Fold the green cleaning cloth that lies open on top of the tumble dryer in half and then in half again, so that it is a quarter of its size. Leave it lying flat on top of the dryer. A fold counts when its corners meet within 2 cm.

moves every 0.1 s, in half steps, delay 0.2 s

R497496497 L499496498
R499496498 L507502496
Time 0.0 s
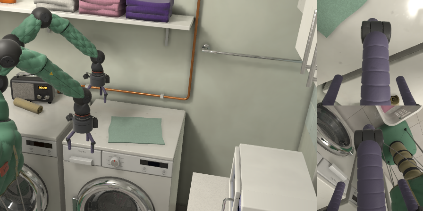C526 R436721604500600500483500401102e379606564 L433722731500600500483500401102e370606702

L520514493500498500500
L542530488500496500500
L565546484500494500500
L584558479502494499500
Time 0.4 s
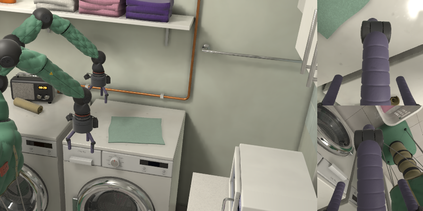C526 R436721604500600500483500401102e379606564 L434723731500600500484500401102e371607702

L594564478502494499500
L600568476502492499500
L603570476502492499500
L600572476500492497500
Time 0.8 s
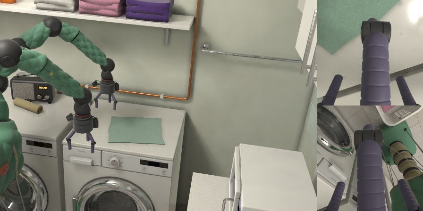C526 R436721604500600500483500401102e379606564 L448733728499600500487500401102e381616703

R496498498 L599572477500492497500
L590572480
L580570480500494497500
L564562483
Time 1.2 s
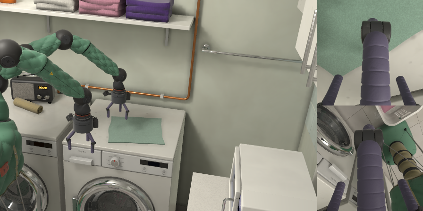C526 R436721604500600500483500401102e379606564 L464745725499600500491500400102e394631702

L549550487
L532532491502498499500
hold
L506504498
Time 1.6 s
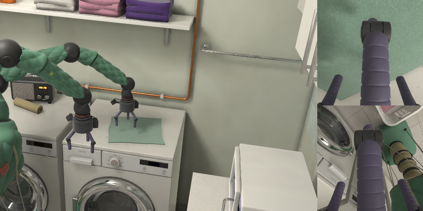C526 R436722604500600500483500401102e379606564 L475755723500600500494500400102e403646700

hold
hold
hold
hold
hold
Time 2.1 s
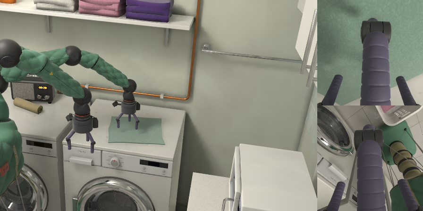C526 R436722604500600500483500401102e379606564 L476757722500600500494500400102e405650699

L495494497
L493492498
hold
L496492498
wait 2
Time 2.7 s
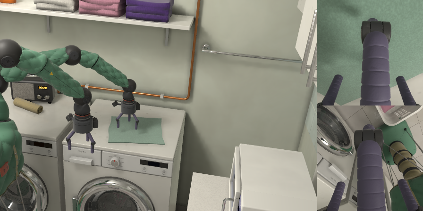C526 R436722604500600500483500401102e379606564 L476756722500600500494500400102e404649699

L499512498
L499530498
L499540498
L499538498
L499526498
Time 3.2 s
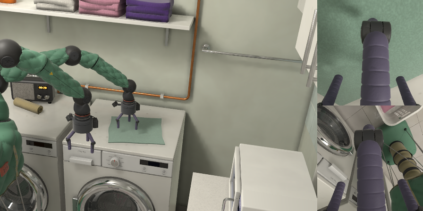C526 R436721604500600500483500401102e379606564 L476758722500600500494500400102e405650699

L499518498
L496510498
hold
hold
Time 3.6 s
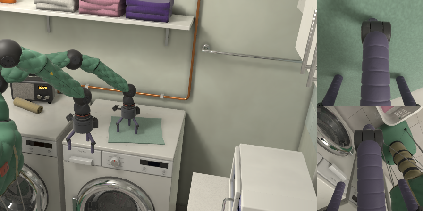C526 R436722604500600500483500401102e379606564 L476764722500600500494500400102e406655699

hold
R501498507502496499500 L488500495500502500500
R503500519502492499494 L477500488500504500500
R509506539503482497500 L458502478500508500500
R513510559503474497489 L440502469500512500500
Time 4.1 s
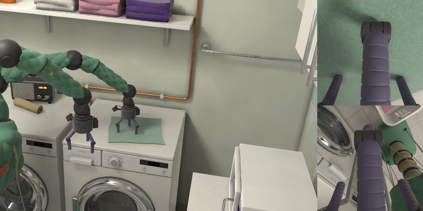C526 R436722604500600500484500401102e379606564 L476764722500600500494500400102e406655699

R519516578505464496500 L427502462500514500500
R524518594506458495495 L418502459500516500500
R526520603508454494500 L414500457498516501500
R528520605508452494496 L413500455498518501500
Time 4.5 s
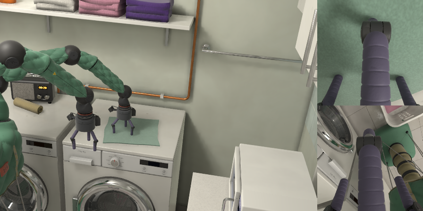C526 R438723612501600501496501400091e381609569 L469764719500600501489501401102e403648700

R524518597508456494500 L416500456498516501500
R521516587506460495500 L421502459498516501500
R516512565506470495500 L431502464498514501500
R510508546505478496500 L444502471
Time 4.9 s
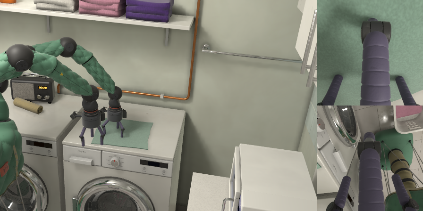C526 R443727628503600505521505402081e385615580 L457764713500600500480501402102e398639700

R505502525 L461500481500506500500
R502498512502494499497
hold
hold
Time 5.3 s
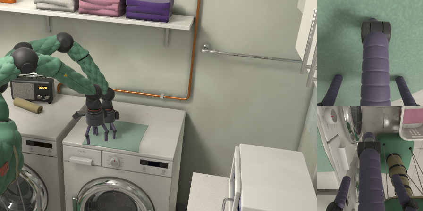C526 R445729637503600508535506406081e386619585 L448764708501600500474500404102e394634700

L495502497
hold
hold
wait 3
R496494495
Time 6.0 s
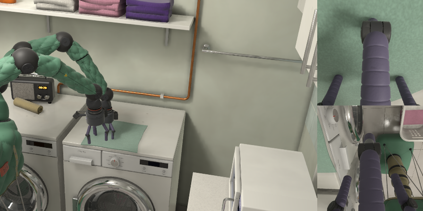C526 R445729638504600508536506407078e386620586 L447764708501600500473501404102e394633700

hold
hold
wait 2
R498500504502498499500 L496486501
R500506513502496499500 L501470507500500500495
